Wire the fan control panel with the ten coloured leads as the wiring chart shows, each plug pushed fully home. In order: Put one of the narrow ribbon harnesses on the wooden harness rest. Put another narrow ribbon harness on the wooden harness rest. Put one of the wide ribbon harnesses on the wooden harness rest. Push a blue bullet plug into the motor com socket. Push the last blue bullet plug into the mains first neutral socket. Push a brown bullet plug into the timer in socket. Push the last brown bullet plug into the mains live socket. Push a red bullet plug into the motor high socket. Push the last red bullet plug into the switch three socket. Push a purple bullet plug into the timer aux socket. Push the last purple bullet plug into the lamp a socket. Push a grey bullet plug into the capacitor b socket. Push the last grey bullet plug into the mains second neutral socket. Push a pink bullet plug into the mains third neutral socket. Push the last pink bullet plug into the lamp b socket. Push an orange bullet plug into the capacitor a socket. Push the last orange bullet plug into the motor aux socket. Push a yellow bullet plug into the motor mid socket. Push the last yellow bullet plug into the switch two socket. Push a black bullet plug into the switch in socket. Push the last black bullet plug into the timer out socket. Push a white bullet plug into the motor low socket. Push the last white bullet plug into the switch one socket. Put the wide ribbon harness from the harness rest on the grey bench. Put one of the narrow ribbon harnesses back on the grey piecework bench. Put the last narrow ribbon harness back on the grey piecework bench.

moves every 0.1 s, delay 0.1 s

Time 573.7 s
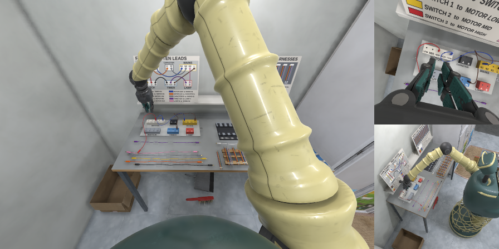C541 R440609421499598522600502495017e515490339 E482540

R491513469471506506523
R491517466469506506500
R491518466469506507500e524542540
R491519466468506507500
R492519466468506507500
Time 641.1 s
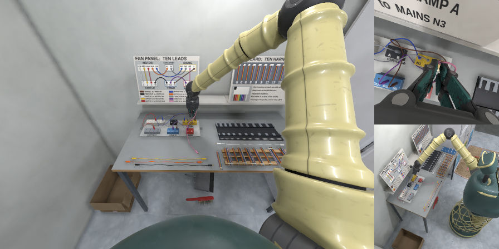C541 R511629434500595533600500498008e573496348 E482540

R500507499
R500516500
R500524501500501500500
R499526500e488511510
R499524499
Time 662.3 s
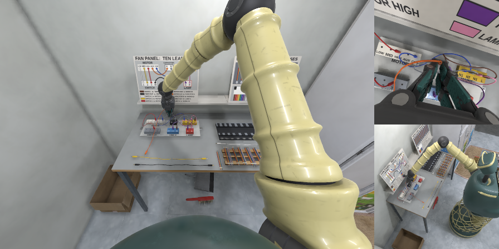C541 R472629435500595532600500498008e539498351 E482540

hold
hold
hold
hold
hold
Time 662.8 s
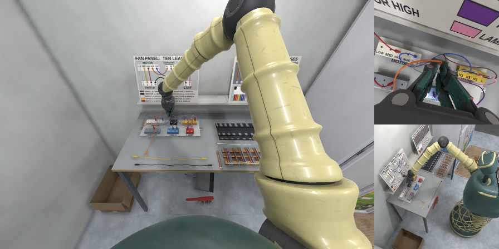C541 R472629435501595532600500498008e539498351 E482540

hold
hold
hold
hold
hold
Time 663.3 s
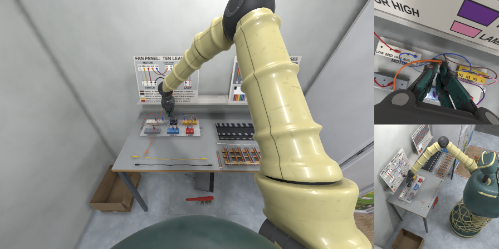C541 R472629435501595532600500498008e539498352 E482540

hold
hold
R500504499
R500509499
R500519499
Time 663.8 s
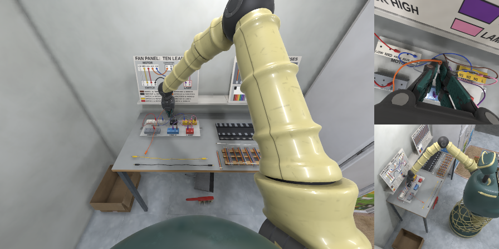C541 R472631435501595532600500498008e538499352 E482540

R500527498e491512507
R501527498e492512507
R501521499
R500513499
R500509500
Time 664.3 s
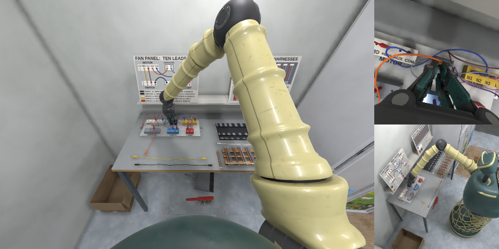C541 R473642434501595532600500498008e534504355 E482540

R500508500
R500509500
R500509500
R500509500
R501507500
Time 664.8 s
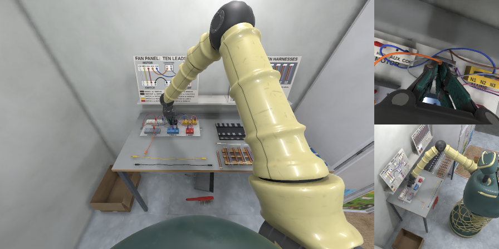C541 R473646435501594533600500498008e532505356 E482540

hold
hold
R501504499
R500502499499501500514
R500502499499501500509
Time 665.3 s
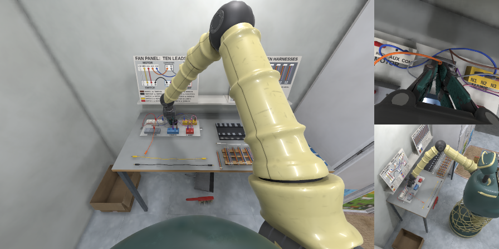C541 R473646435500594533600501498008e531505356 E482540

R500501500
hold
hold
hold
R500495498
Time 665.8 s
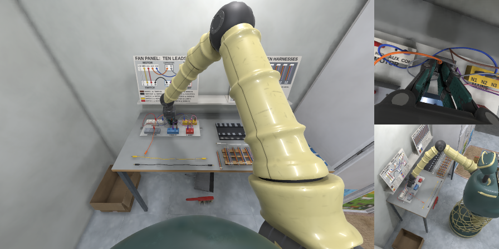C541 R473646434500595533600500497017e532506356 E482540

R501487495
R500475490e512484491
R499465486e515478487
R500457487
R499454488499500500500
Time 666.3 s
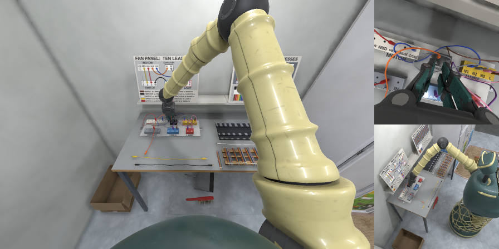C541 R473634430500594533600501498017e535499351 E482540

R499451488498500500500e523477483
R498451485496500500500e525481485
R493463481491501501500e525493495
R487480476485502502500e522507507
R482499471478503502500e518522520
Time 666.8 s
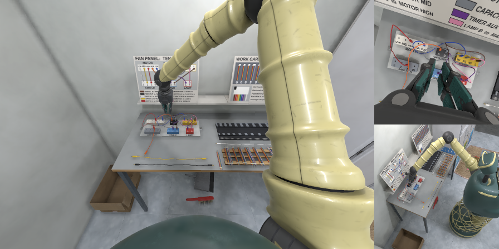C541 R470610420499598521600502496017e549489345 E482540

R479510467473503503523e512533529
R476516464471503504500e507540532
R475517463470503504500e502543532
R476518463469503504500e499546531
R477518464469504504500e497549530
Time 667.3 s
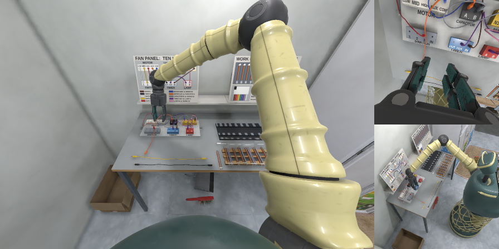C541 R458617402493597475599504489040e552504356 E482540

R477520464469504504500
R476521465469503504500
R476523465469503504500
R476525465470504504500
R479528469473504504500e492559519
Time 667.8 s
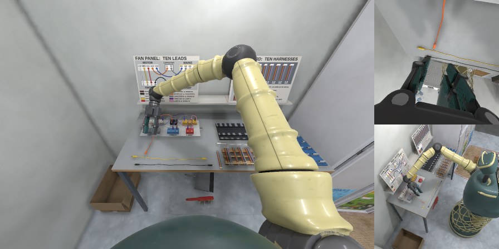C541 R446628383484568428598503480040e548530370 E482540

R482530475477503504500e492558516
R487527483484502502500e493545510
R493521491491502501500
R497512496496501501500
R499506499
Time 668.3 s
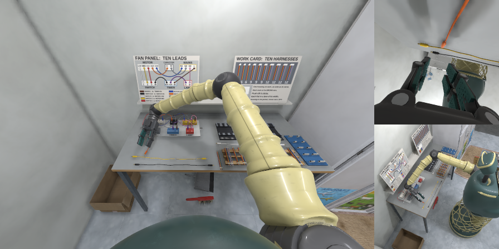C541 R438641374478543412597500476040e544555377 E482540

hold
hold
hold
R500503499500500500480
R500508498
R500515497
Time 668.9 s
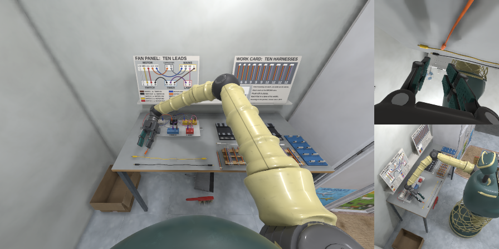C541 R438642374478542412597500476037e543557377 E482540

R500519497
R500518498
R500514499
R500508499
R500504500
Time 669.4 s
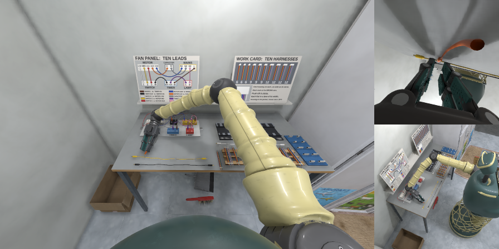C541 R438651373478542412597500476020e542562378 E482540

R499502500
hold
hold
R500501500500500500479
hold
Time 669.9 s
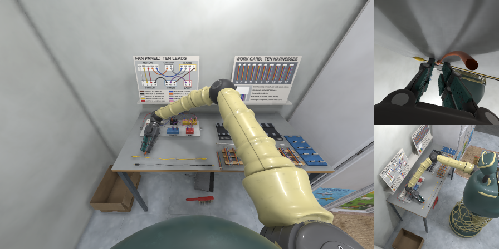C541 R438652373478542412597500476021e541562378 E482540

hold
hold
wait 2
R500495499
R500488499
R500474501
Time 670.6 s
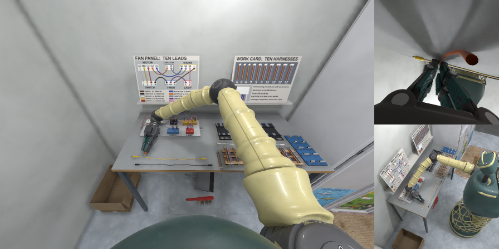C541 R438650373478542412597500476008e542560378 E482540

R500463504502500499500e508476497
R502461511507499499500
R503466519513498499500
R504474528519497498500
R505480535525497497500
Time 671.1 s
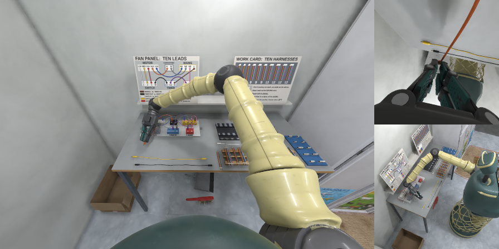C541 R440632381481558421598502479008e544543374 E482540

R506485539528497496500e494455484
R506487540530497496500e493456483
R505488540530497496500e491457481
R504487540531496496500e488457479
R504489539531496496500e487459477
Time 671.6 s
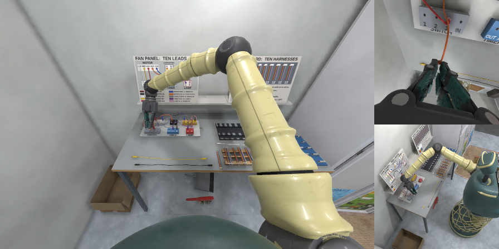C541 R443625403490591461599505486008e539520365 E482540

R505489540531497496500e486461476
R505490541531497496500
R505490542531497496500
R505494541530497496500
R505500538527497497500e470478477
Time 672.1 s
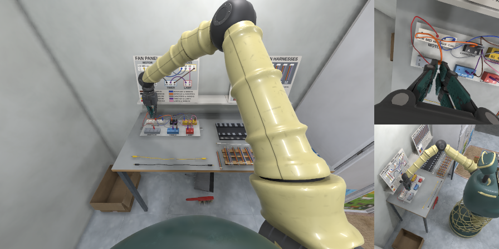C541 R446619425499599515600502494008e529501352 E482540

R504509531522497498500e471488483
R503517521515498498500e471496488
R501519511509499499500e477502494
R500517504
R501513500
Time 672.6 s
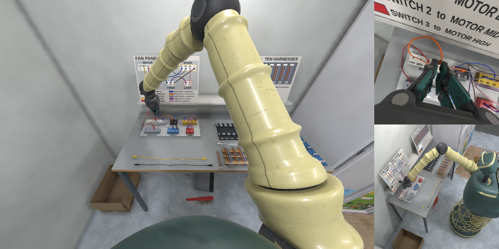C541 R448626435500592538600500498008e518499348 E482540

R501508500
hold
hold
hold
hold
R500503499
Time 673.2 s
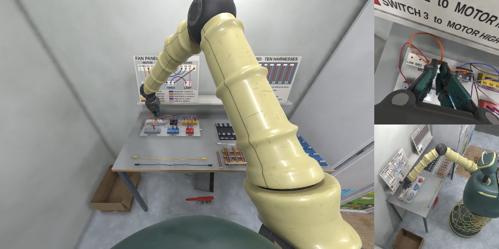C541 R448629435500592538600500498008e516501348 E482540

R500507499501500500500
R500516500
R500524501
R501527501501500499500
R501524500e490512505
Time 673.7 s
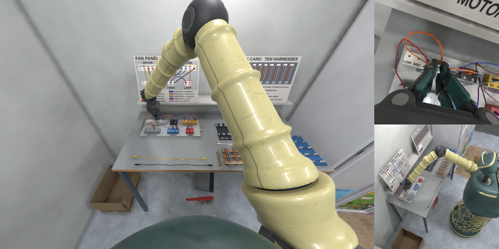C541 R448638435501592539600500498008e511505349 E482540

R500517499e496509505
R502510500e497506503
R501507500e498504501
R501507500e497504502
R501509500e497504502
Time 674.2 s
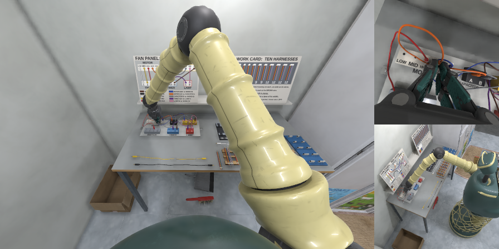C541 R448644436501592540600500498008e509508351 E482540

R501510499e498505502
R501510499e498506502
R501508500e499505503
Re500505504
R501508500
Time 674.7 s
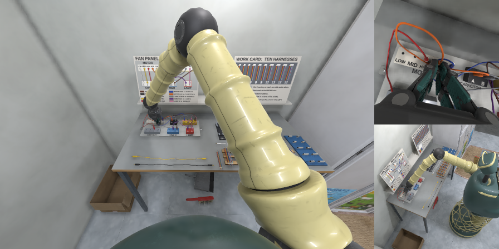C541 R448646436501591541600500498008e507509351 E482540

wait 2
R501505500
R501503501498500499514
R501501500498500499509
R500499500499500500500
hold
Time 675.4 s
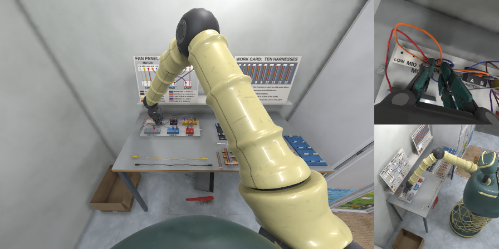C541 R449646435501592540600500498019e509509351 E482540

hold
hold
hold
hold
R499494498
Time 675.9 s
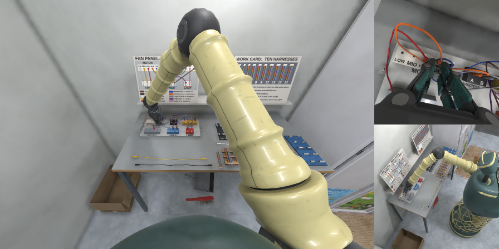C541 R449645435501592539600500498017e509509351 E482540

R499485494
R500471490
R501460487
R500453487e517471484
R499450488e521472484
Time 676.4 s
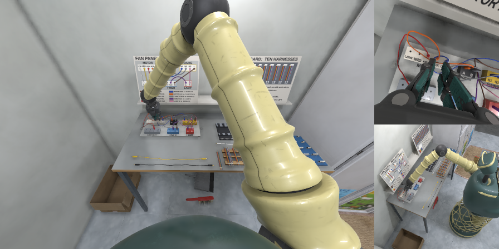C541 R448629430501592540600500498017e514497344 E482540

R502449486498499498500e524474485
R507452483496497496500e527476487
R518468478492493492500e531484495
R528487473488489488500e532494503
R536503468485486484500e529501508
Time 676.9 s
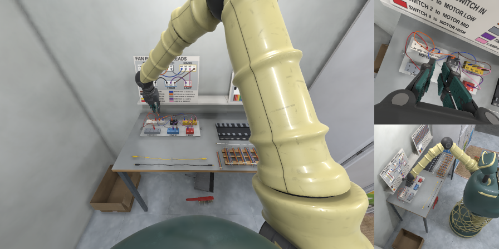C541 R456609419507595530599489509017e528486339 E482540

R540510465482483481500
R541513463481482480500
R541514463480482480500e511508510
R540513465480483480500e506510510
R541513467481483480523e501510509
